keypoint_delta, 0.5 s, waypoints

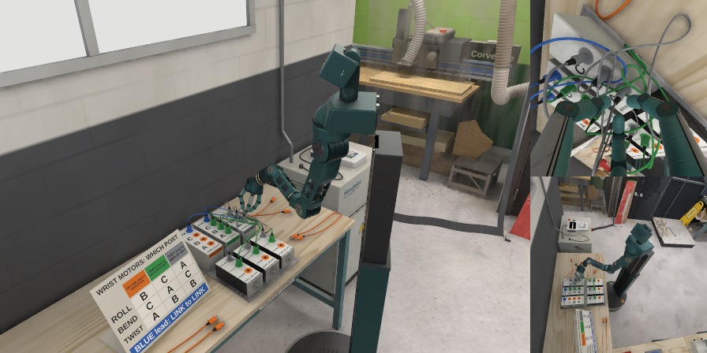R -113 1073 1639, -34 92 -18, 82 20 -54, 26, tips 0 -21 152, 19 11 153, -18 11 152. Base. Camera 1252, -1 48 88, 100 2 0

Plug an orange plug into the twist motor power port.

R519452511498500502505502498t500500500i500500500m501500500 B500500500
